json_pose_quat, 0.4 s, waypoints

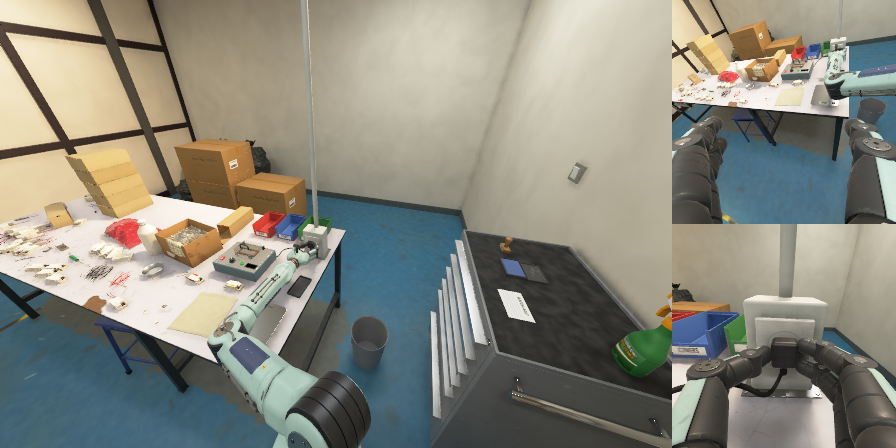R 450 -970 106, -1 -99 -14, -100 1 -2, 29, tips 0 -26 175, 15 26 178, -15 26 178. L 475 46 422, 42 -76 -49, -91 -37 -21, 152, tips 0 92 177, 15 -91 178, -15 -91 178. Camera -1 -85 854, 27 -81 -52, -95 -32 0
{"right": {"position": [0.450, -0.970, 0.106], "rotation": [0.461, 0.526, -0.542, 0.465], "gripper": 0.029, "thumb": [0.000, -0.026, 0.175], "index": [0.015, 0.026, 0.178], "middle": [-0.015, 0.026, 0.178]}, "left": {"position": [0.475, 0.046, 0.422], "rotation": [0.203, 0.686, -0.523, 0.464], "gripper": 0.152, "thumb": [0.000, 0.092, 0.177], "index": [0.015, -0.091, 0.178], "middle": [-0.015, -0.091, 0.178]}}

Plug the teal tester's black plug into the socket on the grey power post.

{"right": {"position": [0.449, -0.989, 0.107], "rotation": [0.461, 0.525, -0.542, 0.466], "gripper": 0.014, "thumb": [0.000, 0.000, 0.165], "index": [0.015, 0.004, 0.170], "middle": [-0.015, 0.006, 0.171]}}
